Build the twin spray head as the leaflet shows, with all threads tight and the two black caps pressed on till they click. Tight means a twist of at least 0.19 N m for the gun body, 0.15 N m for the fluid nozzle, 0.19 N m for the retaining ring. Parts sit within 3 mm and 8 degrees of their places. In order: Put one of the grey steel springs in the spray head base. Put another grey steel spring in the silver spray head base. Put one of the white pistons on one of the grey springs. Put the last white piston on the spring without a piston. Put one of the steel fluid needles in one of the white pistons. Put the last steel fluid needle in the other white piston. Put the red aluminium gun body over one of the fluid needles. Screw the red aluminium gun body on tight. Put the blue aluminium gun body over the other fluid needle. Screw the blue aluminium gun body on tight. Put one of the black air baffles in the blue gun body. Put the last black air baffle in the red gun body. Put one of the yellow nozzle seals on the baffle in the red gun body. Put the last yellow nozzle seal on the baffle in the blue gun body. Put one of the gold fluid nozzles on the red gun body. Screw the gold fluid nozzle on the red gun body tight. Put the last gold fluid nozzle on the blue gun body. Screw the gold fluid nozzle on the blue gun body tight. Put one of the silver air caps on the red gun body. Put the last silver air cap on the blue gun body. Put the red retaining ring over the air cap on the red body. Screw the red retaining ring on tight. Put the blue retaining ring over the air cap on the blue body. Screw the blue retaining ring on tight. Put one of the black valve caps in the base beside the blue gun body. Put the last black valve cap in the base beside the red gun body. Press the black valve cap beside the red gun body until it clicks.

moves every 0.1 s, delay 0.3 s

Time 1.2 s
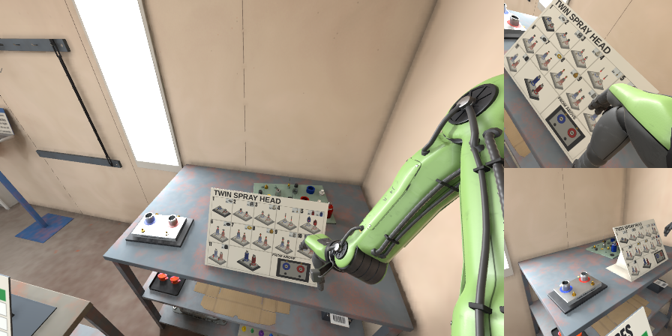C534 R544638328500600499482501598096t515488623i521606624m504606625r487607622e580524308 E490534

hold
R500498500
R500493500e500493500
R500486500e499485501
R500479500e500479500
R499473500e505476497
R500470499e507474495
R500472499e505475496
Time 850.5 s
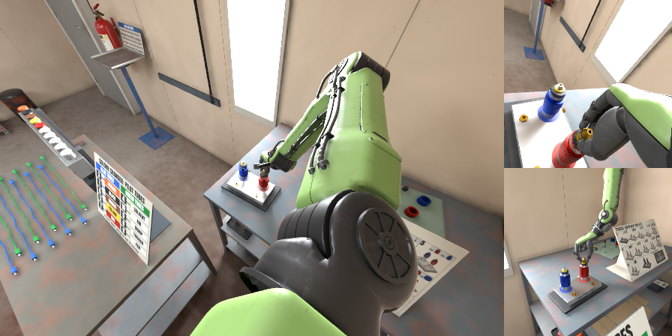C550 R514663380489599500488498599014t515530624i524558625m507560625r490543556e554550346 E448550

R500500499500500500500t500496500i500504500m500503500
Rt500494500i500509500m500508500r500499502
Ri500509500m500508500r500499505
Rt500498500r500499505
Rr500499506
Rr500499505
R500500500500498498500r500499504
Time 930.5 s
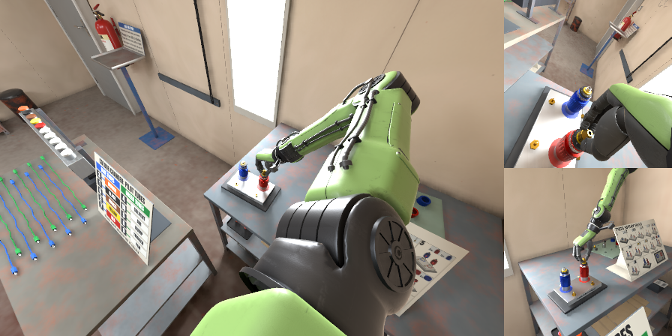C550 R514663380500600499434501575011t510532623i522557624m506559624r490542556e569556339 E448550

R501501500500516500500
R501501500501516501500
R502501500501516502500
R502502500501516503500
R502502500500511503500
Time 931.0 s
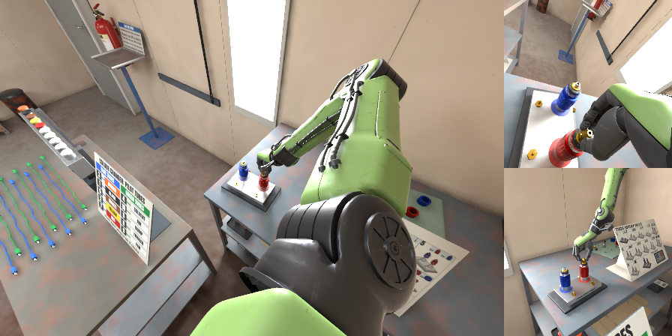C550 R514663380500600499458501591011t511532623i522557625m506559624r490543556e561552343 E448550

Rt514539480
hold
hold
Rt510525491i499489496m499488495
Rt502504499i500498499m500498499
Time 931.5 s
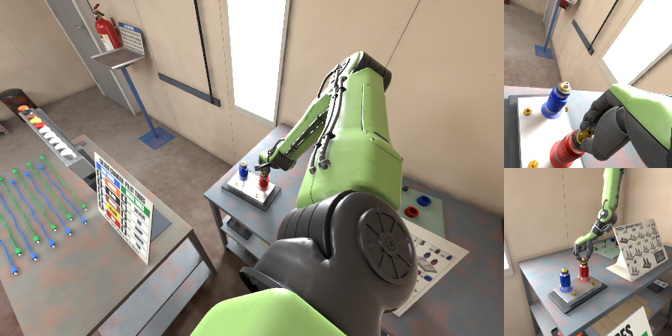C550 R514663380495600500477499597011t510532623i522557625m506559624r490543556e555550346 E448550

R501501500t500499500i500501500m500501500
Rt500498500i499502500m500502500
Rt500497500i499503500m500503500
Rt501494500i499506500m500506500r500499501
Rt504492500i500511500m500508500r500499505
Rt504495500i501509500r500499505
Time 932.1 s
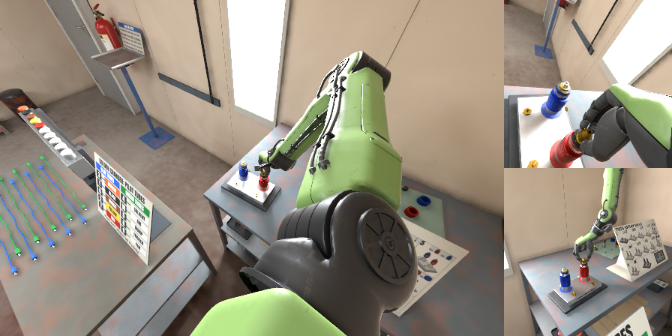C550 R514663380495600500477499597015t510530624i523559625m506561625r490543556e555550346 E448550

Rt503498501m500504501r500499505
Ri501501501r500499505
Ri501500500r500499504
Rt501501500r500499503
hold
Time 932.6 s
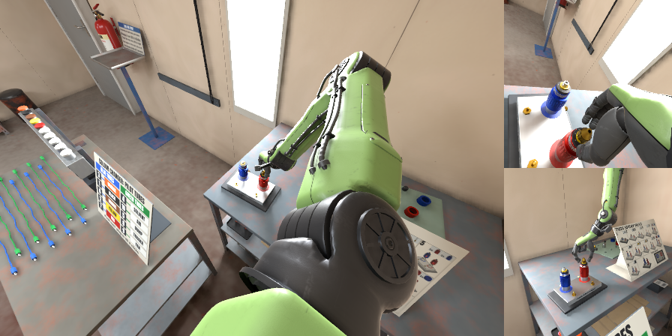C550 R514663380495600500477499597032t514522624i523571625m506569625r490542561e555550346 E448550

hold
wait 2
R500500500500494498500
R499499500499488496500
R499499500499485496500
R499499500499485498500
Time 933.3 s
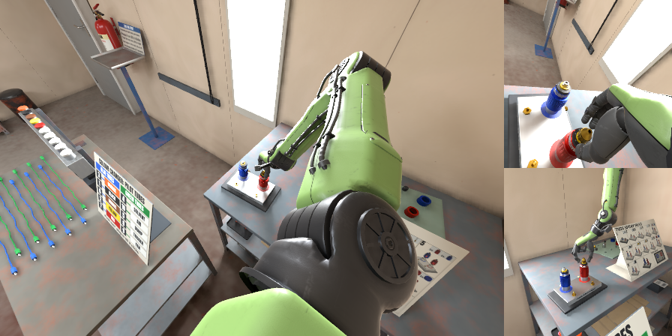C550 R514663380495600500477499597032t515523624i524571625m506570626r490540566e555550346 E448550

R500499500499484500500
R501500499499484501500
R501500499500484500500
R500500499501485500500
R499500500501485500500
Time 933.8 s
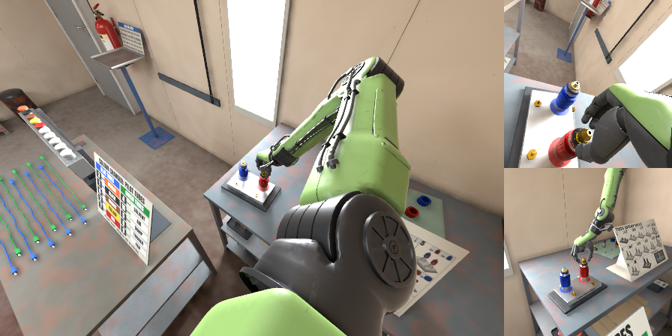C550 R514663380500600498454502589032t515523624i524571625m506570626r490540566e562552343 E448550

R499501500501485500500
R499500500501485500500
R500499499501485500500
R500499499502484499500
R500499499503485499500
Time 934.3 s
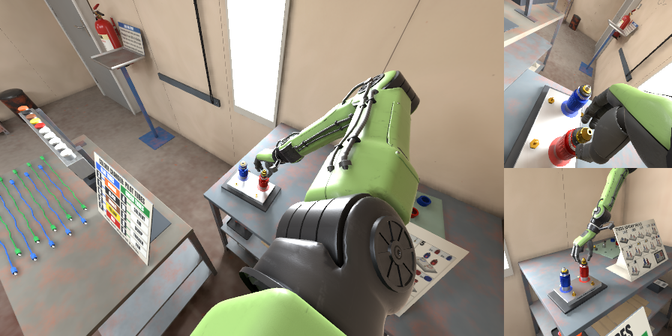C550 R514663380501600499431501573032t515523624i524571625m506570626r490540566e569556339 E448550

R499500499503491499500
hold
hold
R500499500
hold
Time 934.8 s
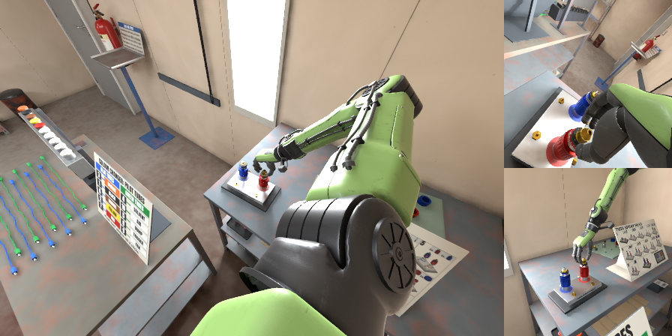C550 R514663380502600503416500554032t515523624i524571625m506570626r490540566e570558338 E448550

hold
Rt500505500i500496500m500494500
hold
Rt500505500i500496500m500494499
Rt500504500i500496500m500494499
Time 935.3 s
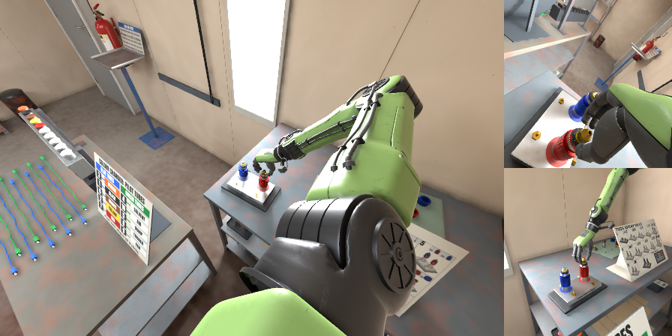C550 R514663380502600504415500553032t515523624i524571625m506570626r490540566e570558338 E448550

R500500500t500504500i500496500m500495500
Rt500504500i500496500m500496500
Rt500499500i500496500m500495500
Ri500496501m500501500
Ri500496501m500501500
